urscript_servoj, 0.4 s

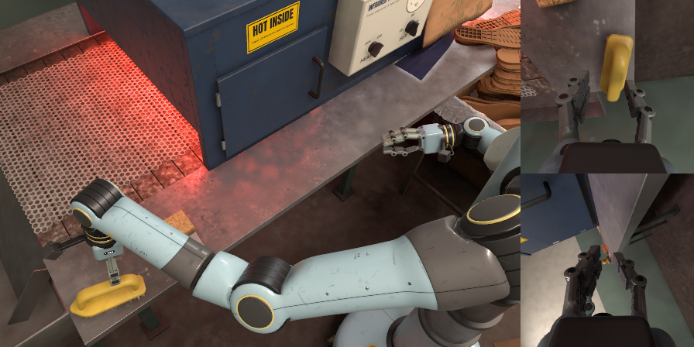R joints -14 9 104 84 -50 24, 415 -114 47, 60 77 -23, -37 0 -93, 20. L joints 42 42 56 22 -95 -126, 511 649 113, 4 19 -98, -98 22 0, 52. Torso joints 439. Camera 38 615 934, 47 -36 -81, -61 -79 0
servoj([-0.2481, 0.1642, 1.8073, 1.4675, -0.8773, 0.4194]) # right
rq_move(207) # right
servoj([0.7252, 0.7277, 0.9703, 0.3925, -1.6546, -2.2049]) # left
rq_move(128) # left
set_torso([0.439])

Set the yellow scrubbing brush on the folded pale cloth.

servoj([-0.2484, 0.1634, 1.8080, 1.4659, -0.8769, 0.4201]) # right
servoj([0.7282, 0.7763, 0.9146, 0.4128, -1.6021, -2.2956]) # left
